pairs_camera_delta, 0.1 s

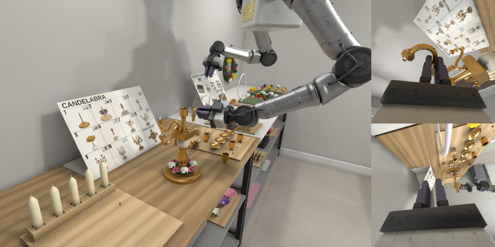R 134 -290 1303, -31 93 -18, 85 19 -48, 15. L 60 -42 848, -86 -11 50, -38 79 -49, 10. Base. Camera 473, 2 -94 -34

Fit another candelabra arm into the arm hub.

R: position x=+0 y=+0 z=+0 | L: position x=-16 y=+14 z=-18 rotation rx=+0.2 ry=-0.5 rz=-0.2 grip=-10 | base forward=+0 left=+0 turn_left=+0.0
